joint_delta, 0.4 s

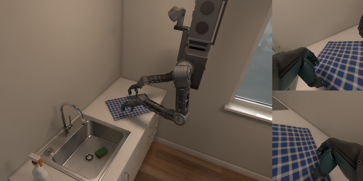R joints 15 14 -47 93 -7 -68 51, 500 -41 999, 0 0 -100, 100 1 0, 50, tips 15 14 124, 21 79 125, 4 79 125, -13 80 122. L joints -18 11 -10 112 -4 -48 29, 446 196 999, 15 -16 -98, -98 -15 -12, 51, tips 15 -14 124, 21 -79 125, 4 -79 125, -13 -80 122. Torso joints 714. Base. Camera -75 1363 2060, 30 -78 -55, -91 -40 6

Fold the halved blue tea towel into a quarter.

R562545475442658625324501t500500500i500500500m500500500r500500500 L503418436486265387691499t501500500i500500500
